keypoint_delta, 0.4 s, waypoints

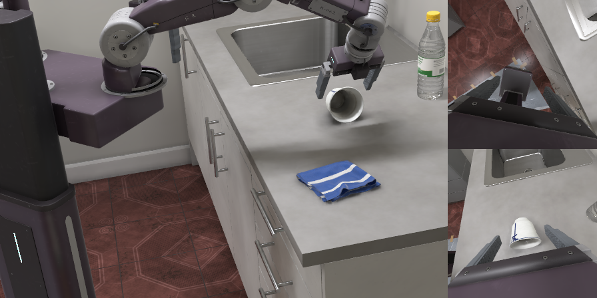R 224 705 1637, -15 82 55, 97 0 25, 110. L -231 659 1847, 0 100 0, 83 0 -55, 110. Camera 787, -4 46 89, 100 9 0

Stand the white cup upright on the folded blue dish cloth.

R493549525509501504500500496 L500500500500500500500500500
